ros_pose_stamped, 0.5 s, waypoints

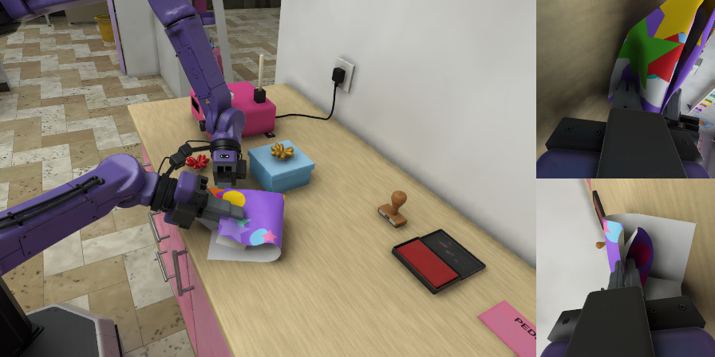R 583 197 60, 86 33 -38, -36 -12 -92, 6. L 542 239 17, 31 -76 -57, 21 -53 82, 3. Camera 759 -252 517, -20 77 -60, 95 30 7
right_pose: {position: {x: 0.5829, y: 0.1972, z: 0.0600}, orientation: {x: -0.682, y: 0.475, z: -0.311, w: 0.461}}
right_gripper: {position: 0.0061}
left_pose: {position: {x: 0.5418, y: 0.2389, z: 0.0175}, orientation: {x: 0.870, y: 0.169, z: 0.087, w: 0.456}}
left_gripper: {position: 0.0025}

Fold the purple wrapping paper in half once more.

right_pose: {position: {x: 0.5675, y: 0.1916, z: 0.0432}, orientation: {x: -0.683, y: 0.487, z: -0.312, w: 0.446}}
right_gripper: {position: 0.0010}
left_pose: {position: {x: 0.5419, y: 0.2391, z: 0.0145}, orientation: {x: 0.871, y: 0.170, z: 0.087, w: 0.453}}
left_gripper: {position: 0.0068}
